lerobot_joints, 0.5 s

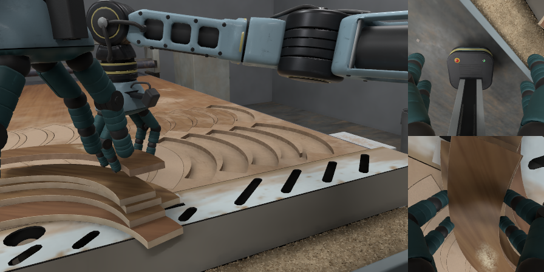R joints 89 36 -76 53 -99 99 125, 614 -319 892, 3 0 -100, 33 94 0, 54, tips 18 -34 130, 19 36 131, -19 35 131, -19 -33 131. L joints 100 0 -73 66 -88 109 -22, 475 -48 993, 0 0 -100, 0 -100 0, 112, tips 19 66 131, 19 -66 131, -19 -66 131, -19 66 131. Torso joints 573. Camera 280 110 1079, 38 -88 -29, -92 -38 -4
{"right_j1.pos": 89.3, "right_j2.pos": 35.7, "right_j3.pos": -76.1, "right_j4.pos": 52.7, "right_j5.pos": -99.5, "right_j6.pos": 98.8, "right_j7.pos": 125.4, "right_grip.pos": 48, "right_thumb_x.pos": 18.4, "right_thumb_y.pos": -34.2, "right_thumb_z.pos": 130.2, "right_index_x.pos": 18.6, "right_index_y.pos": 35.7, "right_index_z.pos": 131.0, "right_middle_x.pos": -18.6, "right_middle_y.pos": 35.1, "right_middle_z.pos": 131.1, "right_ring_x.pos": -18.6, "right_ring_y.pos": -33.5, "right_ring_z.pos": 130.9, "left_j1.pos": 99.7, "left_j2.pos": 0.0, "left_j3.pos": -73.3, "left_j4.pos": 66.5, "left_j5.pos": -87.7, "left_j6.pos": 109.1, "left_j7.pos": -21.7, "left_grip.pos": 100, "left_thumb_x.pos": 18.6, "left_thumb_y.pos": 66.1, "left_thumb_z.pos": 131.0, "left_index_x.pos": 18.6, "left_index_y.pos": -66.1, "left_index_z.pos": 131.0, "left_middle_x.pos": -18.6, "left_middle_y.pos": -66.1, "left_middle_z.pos": 131.0, "left_ring_x.pos": -18.6, "left_ring_y.pos": 66.2, "left_ring_z.pos": 131.0, "t1.pos": 572.6}

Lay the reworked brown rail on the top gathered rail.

{"right_j1.pos": 89.3, "right_j2.pos": 32.2, "right_j3.pos": -76.4, "right_j4.pos": 48.9, "right_j5.pos": -100.3, "right_j6.pos": 97.2, "right_j7.pos": 125.2, "right_grip.pos": 35, "right_thumb_x.pos": 18.0, "right_thumb_y.pos": -4.1, "right_thumb_z.pos": 121.1, "right_index_x.pos": 19.6, "right_index_y.pos": -12.1, "right_index_z.pos": 110.1, "right_middle_x.pos": -17.6, "right_middle_y.pos": -12.0, "right_middle_z.pos": 110.1, "right_ring_x.pos": -17.6, "right_ring_y.pos": 11.3, "right_ring_z.pos": 110.9, "left_j1.pos": 99.7, "left_j2.pos": 0.0, "left_j3.pos": -73.3, "left_j4.pos": 66.5, "left_j5.pos": -87.7, "left_j6.pos": 109.1, "left_j7.pos": -21.7, "left_grip.pos": 100, "left_thumb_x.pos": 18.6, "left_thumb_y.pos": 66.1, "left_thumb_z.pos": 131.0, "left_index_x.pos": 18.6, "left_index_y.pos": -66.1, "left_index_z.pos": 131.0, "left_middle_x.pos": -18.6, "left_middle_y.pos": -66.1, "left_middle_z.pos": 131.0, "left_ring_x.pos": -18.6, "left_ring_y.pos": 66.2, "left_ring_z.pos": 131.0, "t1.pos": 572.7}
